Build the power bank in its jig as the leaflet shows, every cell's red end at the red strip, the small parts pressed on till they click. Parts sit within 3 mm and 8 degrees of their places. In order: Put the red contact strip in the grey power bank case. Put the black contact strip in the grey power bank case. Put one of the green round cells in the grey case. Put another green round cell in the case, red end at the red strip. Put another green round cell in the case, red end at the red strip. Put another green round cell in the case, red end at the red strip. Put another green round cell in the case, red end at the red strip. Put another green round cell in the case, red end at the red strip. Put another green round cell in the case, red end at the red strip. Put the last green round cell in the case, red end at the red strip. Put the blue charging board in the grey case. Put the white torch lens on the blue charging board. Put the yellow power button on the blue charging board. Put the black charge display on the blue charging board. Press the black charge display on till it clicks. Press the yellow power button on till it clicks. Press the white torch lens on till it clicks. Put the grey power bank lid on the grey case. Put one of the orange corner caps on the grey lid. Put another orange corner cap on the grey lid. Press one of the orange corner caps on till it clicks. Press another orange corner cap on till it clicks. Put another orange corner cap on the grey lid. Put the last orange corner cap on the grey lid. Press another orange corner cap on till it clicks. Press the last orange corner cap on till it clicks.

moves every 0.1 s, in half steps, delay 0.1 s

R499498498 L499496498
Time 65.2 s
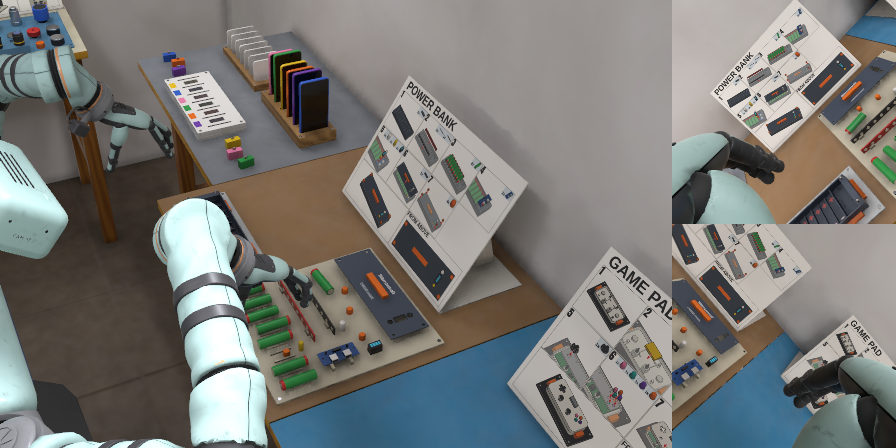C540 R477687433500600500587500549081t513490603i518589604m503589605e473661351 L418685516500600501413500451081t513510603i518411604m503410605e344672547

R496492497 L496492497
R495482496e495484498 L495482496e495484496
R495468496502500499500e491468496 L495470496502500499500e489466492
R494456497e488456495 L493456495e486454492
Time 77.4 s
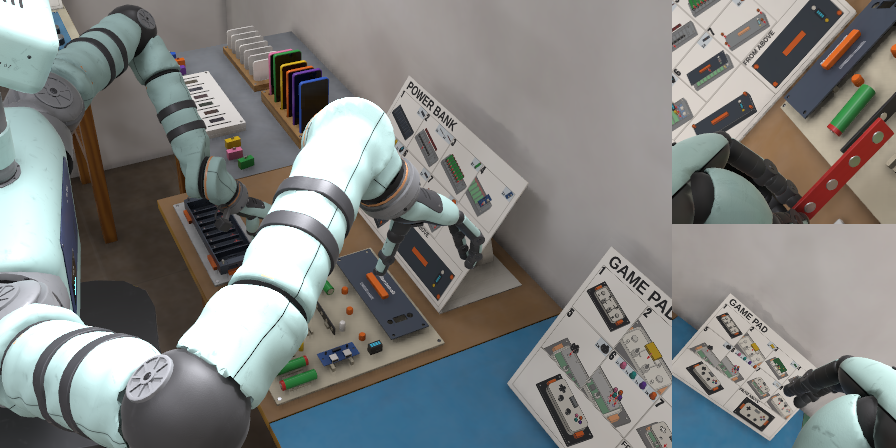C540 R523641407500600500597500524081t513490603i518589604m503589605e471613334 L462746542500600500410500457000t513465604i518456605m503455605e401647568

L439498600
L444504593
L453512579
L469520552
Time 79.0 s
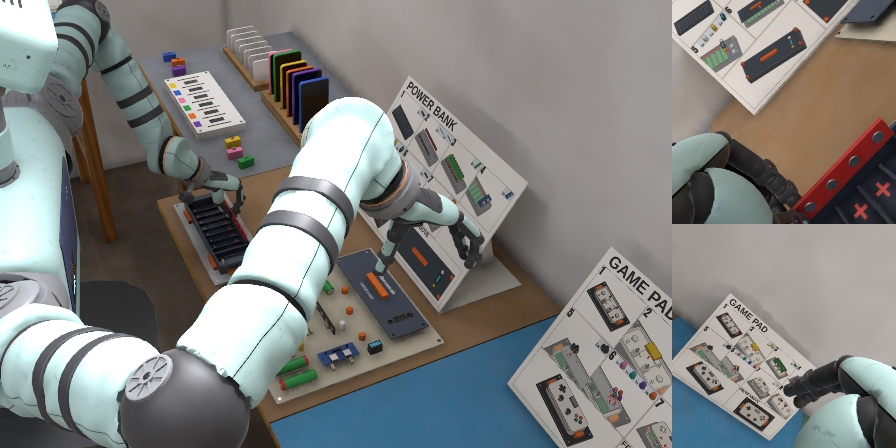C540 R523641407500600500597500524081t513490603i518589604m503589605e471613334 L446754569507600504411508456000t513465604i518456605m504455605e387648568

L498508501
hold
hold
hold
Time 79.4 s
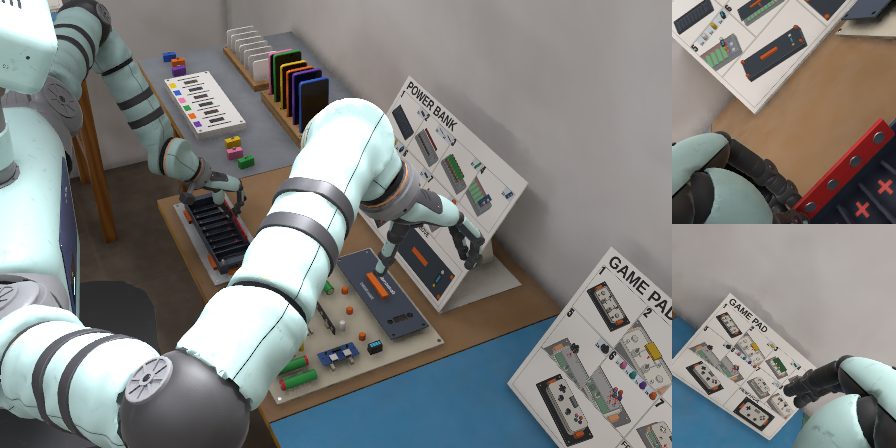C540 R523641407500600500597500524081t513490603i518589604m503589605e471613334 L446755569508600505411509456000t513465604i518456605m504456604e388649568

hold
Lt501487494i499508496m500504498
Lt500499500i500500501m500500501
Lt500501500i500499500m500499500
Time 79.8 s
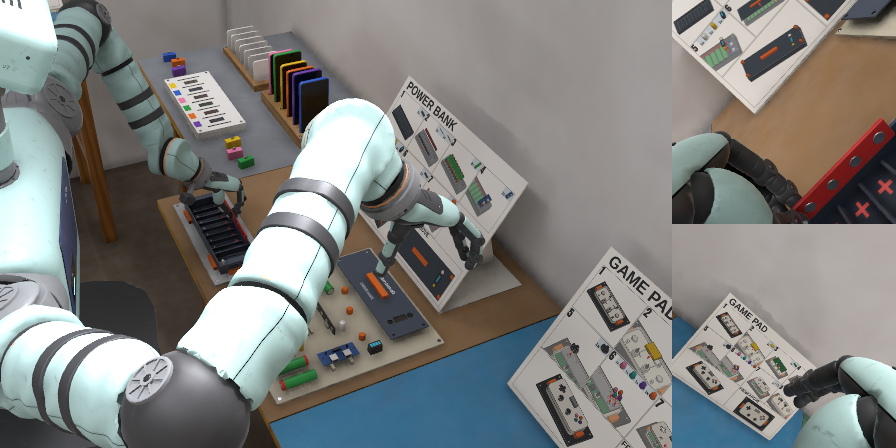C540 R523641407500600500597500524081t513490603i518589604m503589605e471613334 L446755569508600505411509456000t513466604i518456605m504455604e388649568

L497504499t500501500i500498500m500498501
Lt500501499i500497499m500497500
Li500497500
Lm500496501
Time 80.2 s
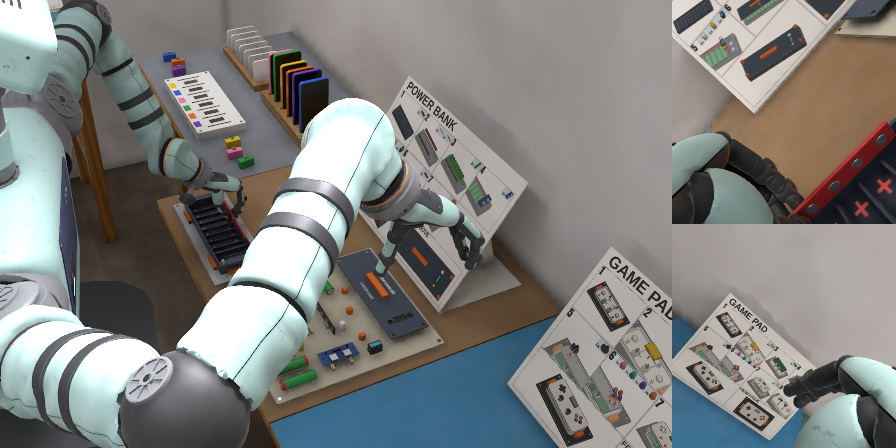C540 R523641407500600500597500524081t513490603i518589604m503589605e471613334 L446755569508600504411509456002t513469604i518454604m504455602e388649568

Li500498500m500496502
Lm500495503
hold
Li500501500m500494503
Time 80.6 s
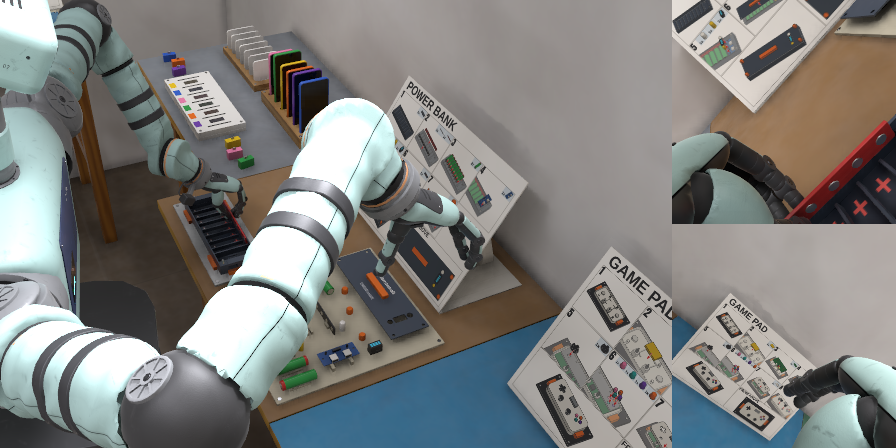C540 R523641407500600500597500524081t513490603i518589604m503589605e471613334 L446755569508600504411509456004t513469604i518452604m504454602e388649568

Li500501500m500494504
Lt500501500i499498500
Lt500502501i500498501m499494504
L503488494t500509501i500492501m499486504
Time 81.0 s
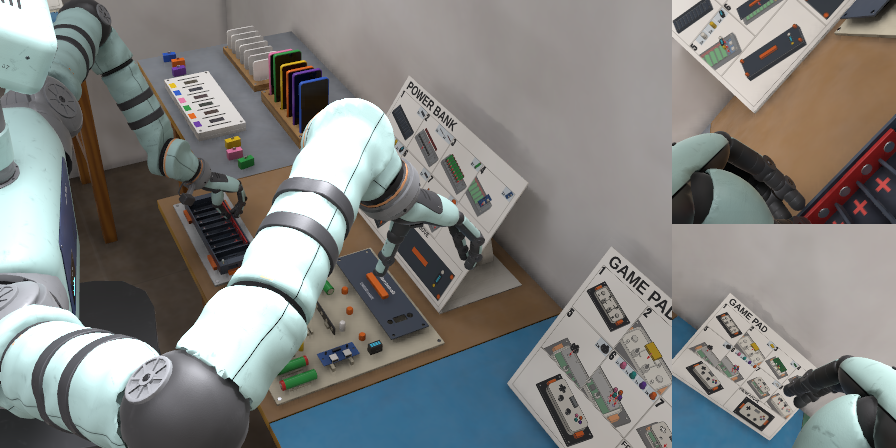C540 R523641407500600500597500524081t513490603i518589604m503589605e471613334 L446755569507600504411509456004t513470604i518451604m504454603e388649568

Re499500498 L513464482m499483504e504474500
L534456458498500501500m500491501
L557470425497500504500m500500499
L570484404m500504499
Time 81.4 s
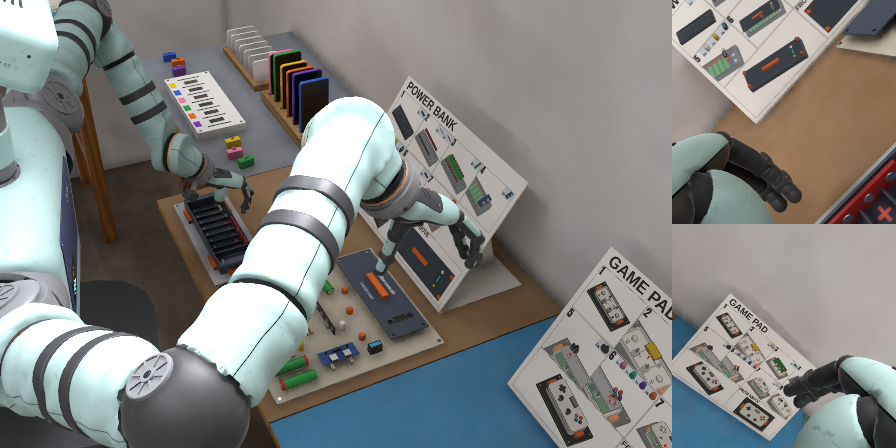C540 R523641408500600500597500524081t513490603i518589604m503589605e471612334 L452749563507600504411508456023t513478604i518444605m503439606e392646568

L576490398499500503500e577532494
L578496397497502504500e589534487
L576498398498502505500e594534480
L574496399e595538470
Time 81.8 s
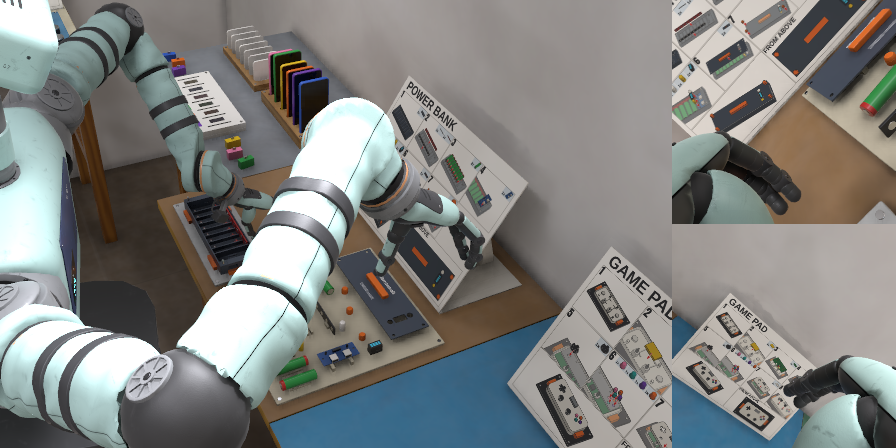C540 R523641407500600500597500524081t513490603i518589604m503589605e471612334 L469748541504600502410504456022t513478604i518444605m503443605e410654566

L575496401497500504500e595538461
L574498404e594532455
L567502407499500503500
L553510427499500503500
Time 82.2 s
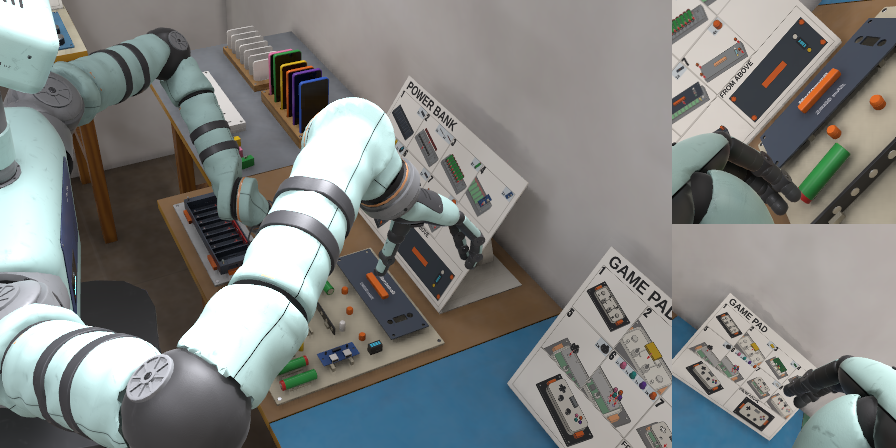C540 R523641407500600500597500524081t513490603i518589604m503589605e471613334 L485749520501600501410501456022t513478604i518444605m503443605e430661556

L534520454
L515520478
hold
L497500499
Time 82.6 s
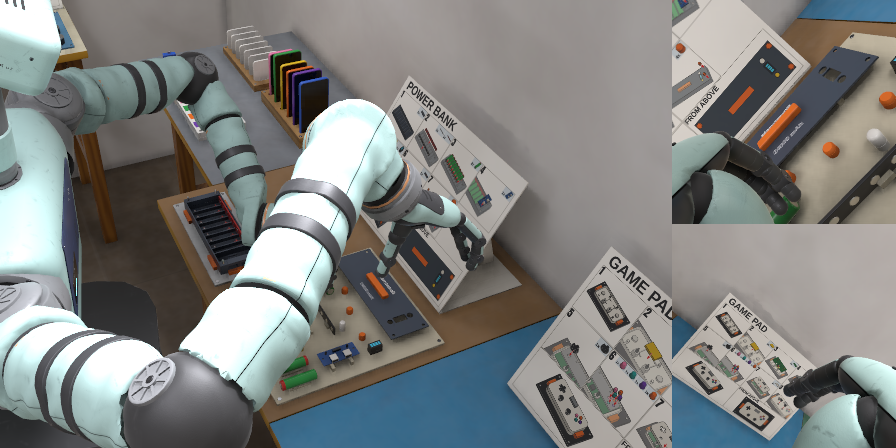C540 R523641407500600500597500524081t513490603i518589604m503589605e471613334 L492753511499600501410500456022t513478605i518444605m503443605e436666551

hold
hold
L500514500
L498528501
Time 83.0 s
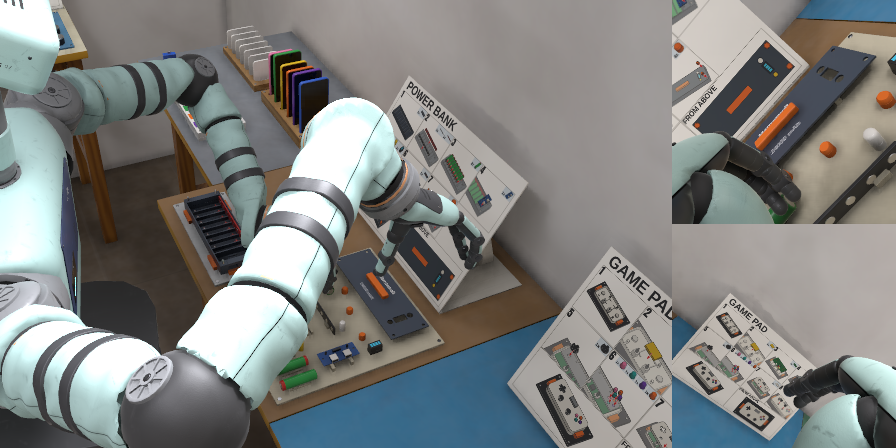C540 R523641407500600500597500524081t513490603i518589604m503589605e471613334 L492753511500600501410500456022t513478605i518444605m503443605e436667551

L498528501
L498520501
L497508499
hold
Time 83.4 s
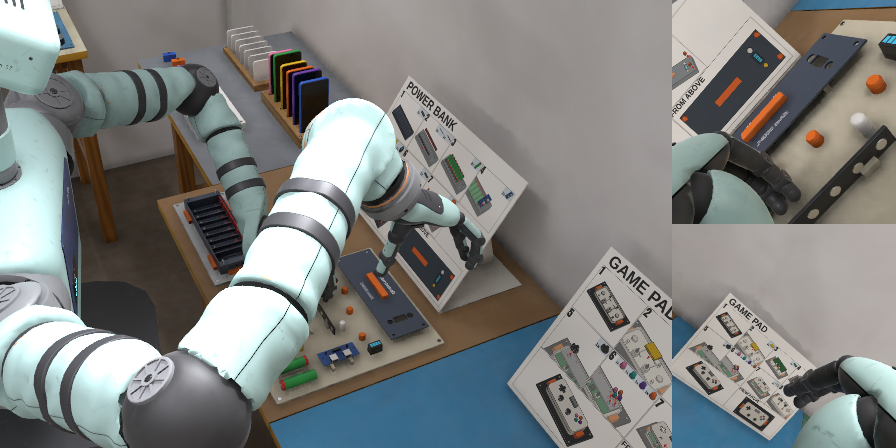C540 R523641407500600500597500524081t513490603i518589604m503589605e471613334 L492759511500600501410500456022t513478605i518444605m503443605e436671549

hold
hold
Lt500495500i500505500m500505500
hold
Lt500495500i500506500m500506500
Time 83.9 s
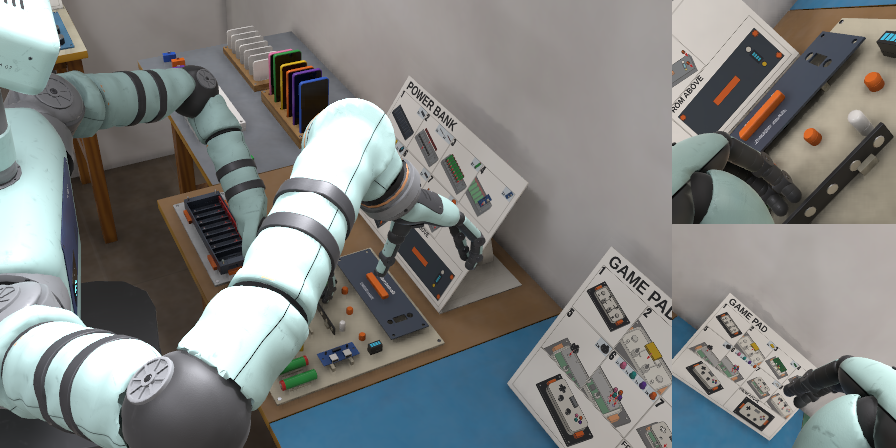C540 R523641407500600500597500524081t513490603i518589604m503589605e471613334 L492759511500600501410500456016t513475605i518447606m503447606e436671550

Lt500495500i500506500m500506500
Lt500496500i500506500m500506500
Lt500495500i500506500m500506500
Lt500495500i500506500m500506500
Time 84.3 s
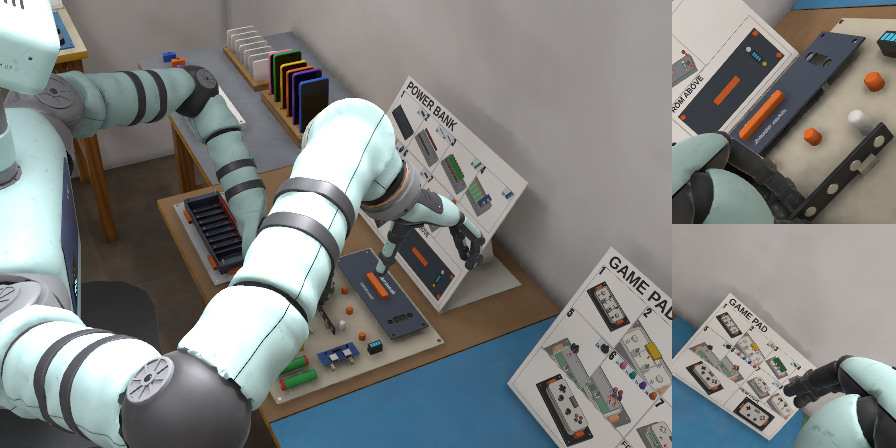C540 R523641407500600500597500524081t513490603i518589604m503589605e471613334 L492759511500600501410500456004t513470605i518454606m503454606e436671550

Lt500495500
Lt500495498i499505498m500502498
Lt501484493i498511495m501505496
Lt503475487i498517491m501508495
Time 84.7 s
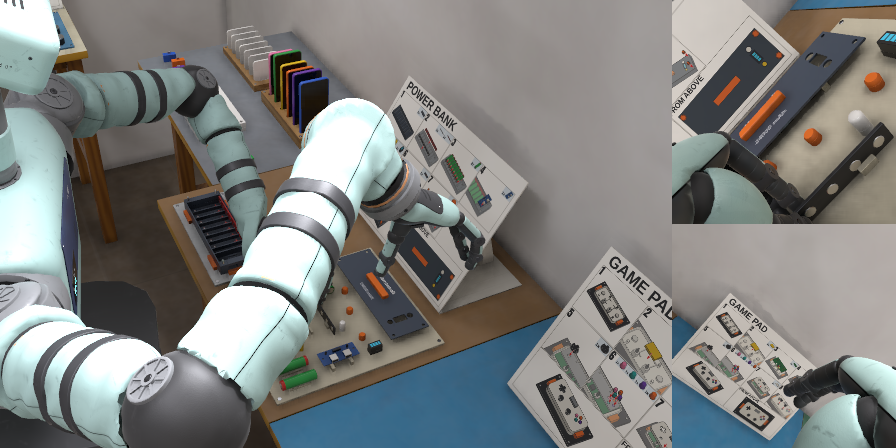C540 R523641407500600500597500524081t513490603i518589604m503589605e471613334 L492759511500600501410500456000t513468604i517457605m503456605e436671550

Lt504472485i498518490m501509495
Lt504473486i499519490
Lm500510495
L499484498e504486500
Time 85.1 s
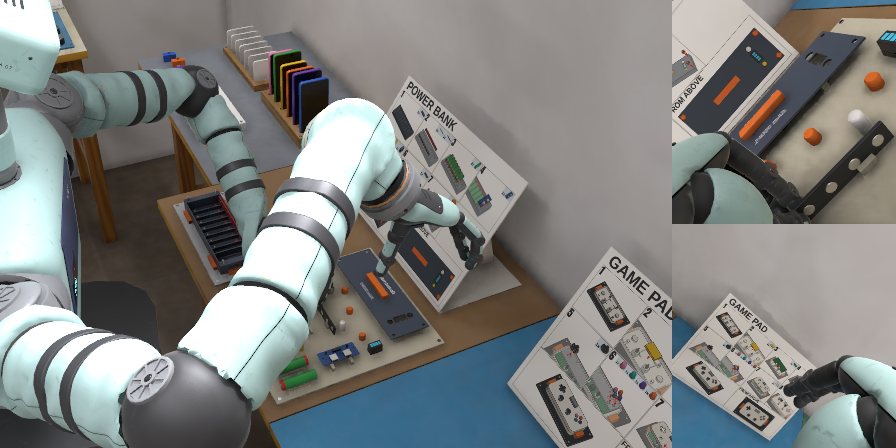C540 R523641407500600500597500524081t513490603i518589604m503589605e471613334 L492759511500600501410500456000t513466604i518457605m503456605e436671550

L499460498e504470507
L484444511e488458523
L457440533e461454540
L433452556e435452552
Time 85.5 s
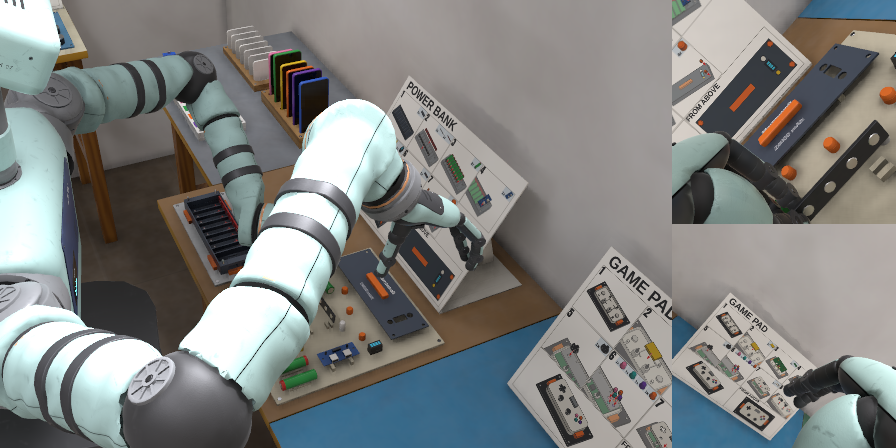C540 R523641407500600500597500524081t513490603i518589604m503589605e471613334 L490751513500600501410500456000t513467604i518457605m501457605e435665552

L413476574e417458553
L403494581e407466547
L402498582e402462541
L401498581
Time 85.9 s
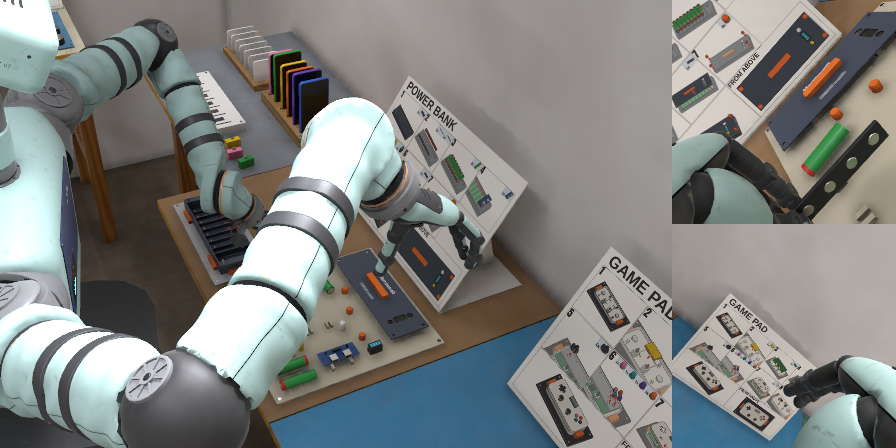C540 R523641407500600500597500524081t513490603i518589604m503589605e471612334 L468746531500600501410501456000t513467604i518457605m501457605e412654565

L402498580
L404500579
L402498580
L405500576
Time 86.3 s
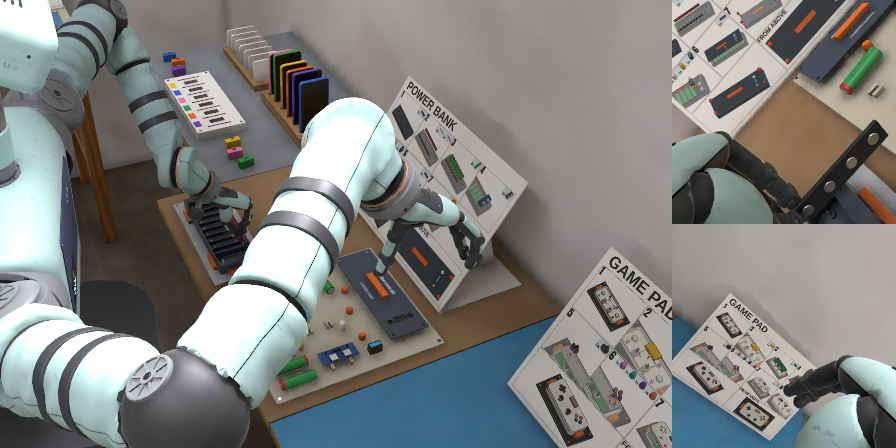C540 R523641407500600500597500524081t513490603i518589604m503589605e471612334 L447746548500600501410500456000t513467604i518457605m501457605e390645568

L413506569
L432514554t502474486
L459524534
L481522515
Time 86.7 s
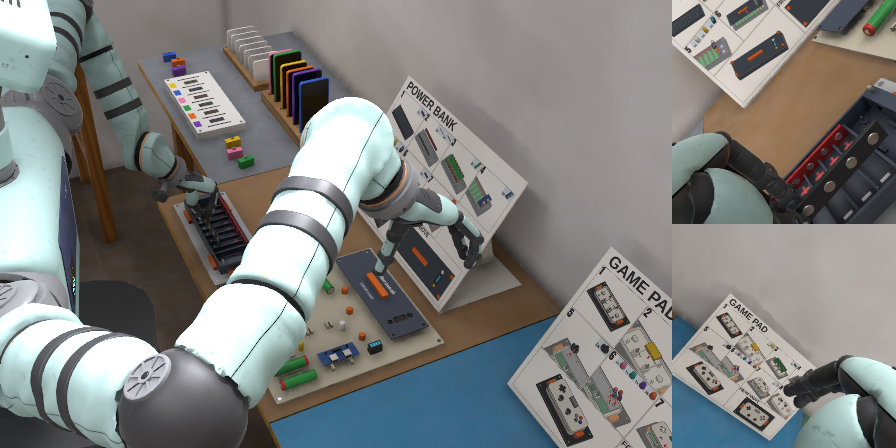C540 R523641407500600500597500524081t513490603i518589604m503589605e471612334 L432750560500600501410500456000t513466604i518457605m501457605e381641567

L495510503500500500500
L499500498
hold
hold
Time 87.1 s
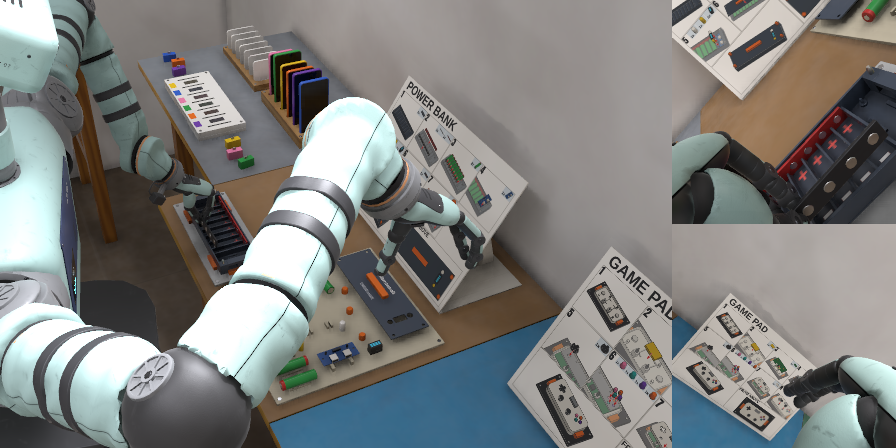C540 R523641407500600500597500524081t513490603i518589604m503589605e471612334 L432752561500600500410500456000t513466604i518457605m501457605e382642568

L496500497501506490500
L495504498504510482500
L495508498502508487500
L496510497
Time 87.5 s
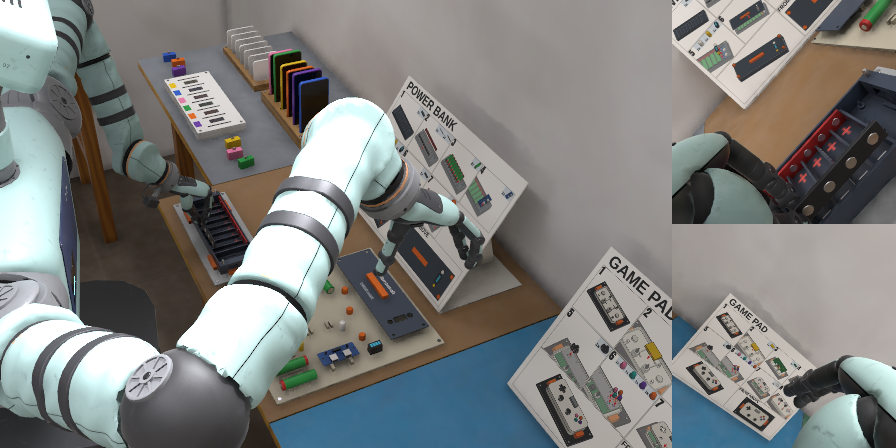C540 R523641407500600500597500524081t513490603i518589604m503589605e471612334 L431753561508600502408508461000t513466604i518457605m501457605e381644568

L496506500e510504501
L495502503
L497504502
L497506499
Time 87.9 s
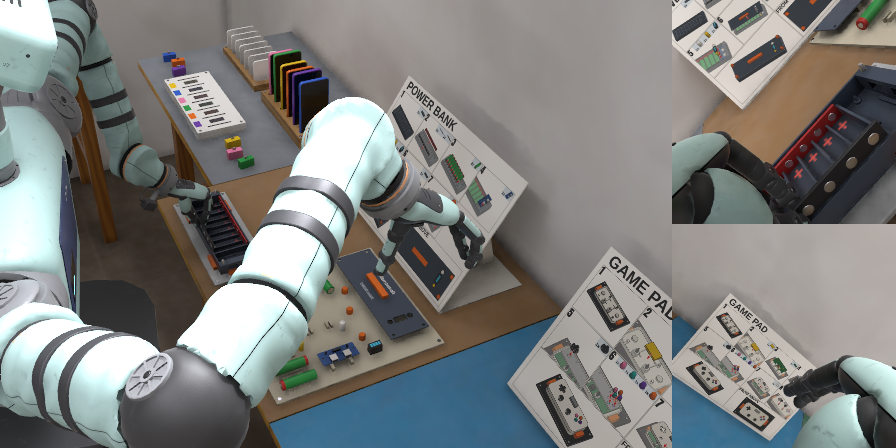C540 R523641407500600500597500524081t513490603i518589604m503589605e471612334 L431755561508600501408508461000t513466604i518457605m501457605e382645568

L497506499
hold
L498506501
Lt502476487i498521489m503510494
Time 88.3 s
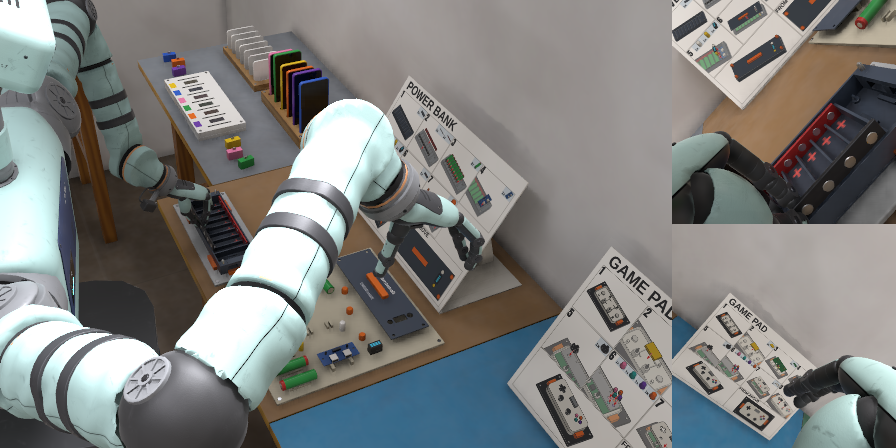C540 R523641407500600500597500524081t513490603i518589604m503589605e471612334 L431755561508600502408508461000t513466603i518456606m501457605e382646568

Lt501481491i499516492m503509495
Lt500493498i500506498m501503499
Lt500501500i500499500m500499500
Li501499500m499499500
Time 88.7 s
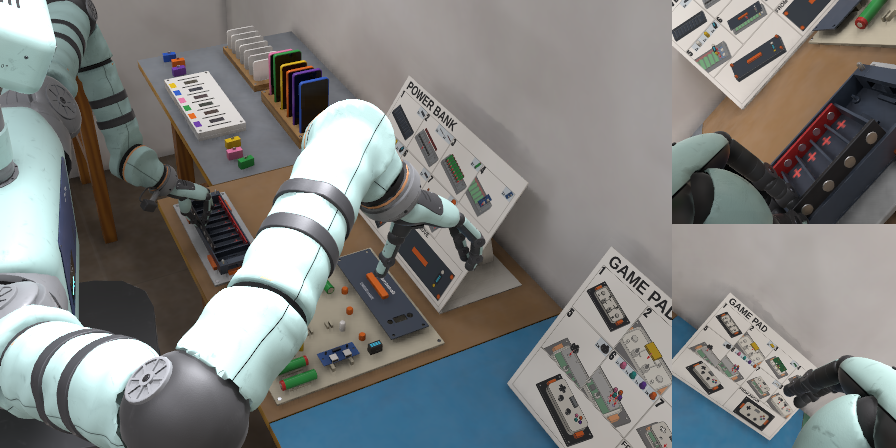C540 R523641407500600500597500524081t513490603i518589604m503589605e471612334 L431755561508600502408508461000t512466603i518455606m501455606e382646568

Lt500502500i500499499m499499499
Lt500503500i500499499m499498499
Lt500505500i500497499m499497499
Lt500506501
